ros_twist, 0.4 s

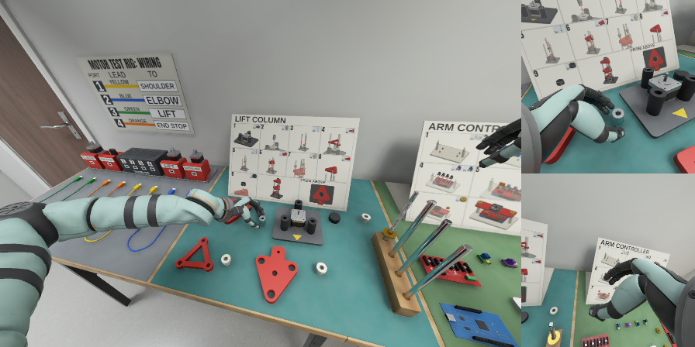R 529 -298 294, 21 33 -92, 84 -54 0, 50, tips 13 8 104, 20 71 105, 5 71 105. L 521 123 28, 0 -59 -81, -100 -4 3, 35, tips 13 -15 104, 20 -63 105, 5 -63 106. Base. Camera 190 21 464, 77 20 -60, 22 -97 -5

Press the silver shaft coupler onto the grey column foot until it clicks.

right_twist: {linear: {x: 0.000, y: 0.000, z: 0.000}, angular: {x: 0.00, y: 0.00, z: 0.00}}
right_gripper: {position: 0.051}
right_thumb: {thumb_x: 0.000, thumb_y: 0.000, thumb_z: 0.000}
right_index: {index_x: 0.000, index_y: 0.000, index_z: 0.000}
right_middle: {middle_x: 0.000, middle_y: 0.000, middle_z: 0.000}
left_twist: {linear: {x: 0.002, y: -0.008, z: 0.003}, angular: {x: 0.41, y: 0.00, z: 0.00}}
left_gripper: {position: 0.035}
left_thumb: {thumb_x: 0.000, thumb_y: 0.000, thumb_z: 0.000}
left_index: {index_x: 0.000, index_y: 0.000, index_z: 0.000}
left_middle: {middle_x: 0.000, middle_y: 0.000, middle_z: 0.000}
cmd_vel: {linear: {x: 0.000, y: 0.000}, angular: {z: 0.000}}
